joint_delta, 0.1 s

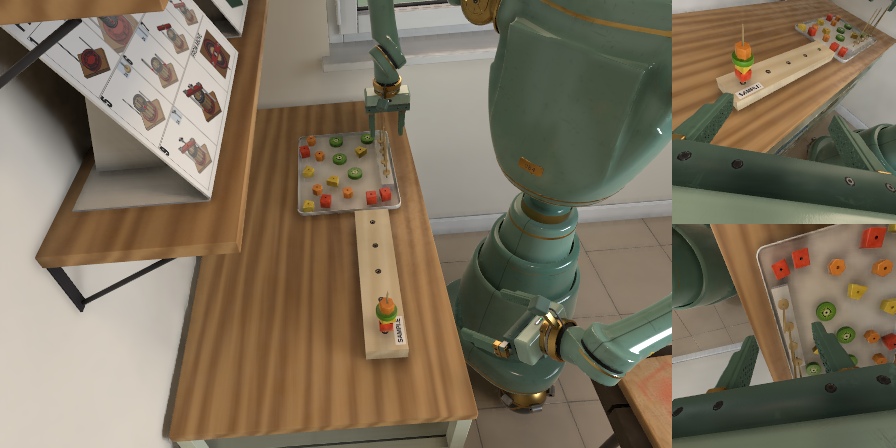R joints 14 99 -45 142 87 -72 21, 234 -371 952, 0 0 -100, 79 -62 0, 62. L joints 32 34 -27 78 128 -89 -54, 486 162 939, 5 -89 -45, -100 -5 0, 110. Torso joints 395. Camera 986 400 1719, -41 -56 -72, -77 64 -6

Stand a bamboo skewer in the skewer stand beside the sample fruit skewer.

R480456485473456497509465
